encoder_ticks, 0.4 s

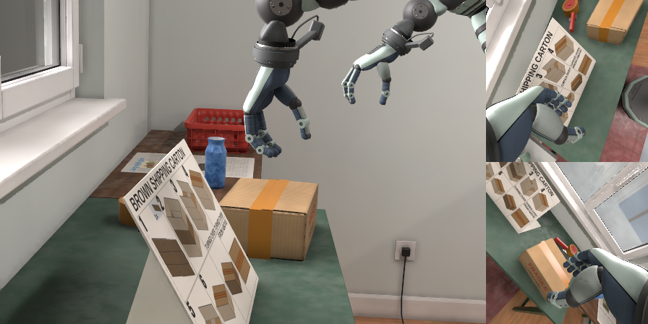R joints 159 51 66 135 70 -16 -16, 404 -178 1089, -1 0 -100, 98 21 -1, 50, tips 12 8 104, 17 70 105, 3 71 106, -11 71 102. L joints 156 11 -10 86 -2 -65 -23, 492 300 1078, -55 4 -84, -82 21 54, 40, tips 13 -13 104, 17 -66 105, 3 -66 105, -10 -66 102. Torso joints 681. Base. Camera 340 1336 1274, 20 -96 -22, -98 -22 4
3854,2627,2799,3585,2841,1869,1864,50,12,8,104,17,70,105,3,71,106,-11,71,102,3821,2169,1938,3029,2026,1304,1790,40,13,-13,104,17,-66,105,3,-66,105,-10,-66,102,681,0,0,2048

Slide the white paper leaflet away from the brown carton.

3854,2629,2798,3585,2842,1870,1862,50,12,8,105,17,70,105,3,71,106,-11,71,102,3822,2169,1938,3031,2026,1305,1789,41,13,-13,104,17,-66,105,3,-66,105,-10,-66,102,681,0,0,2048
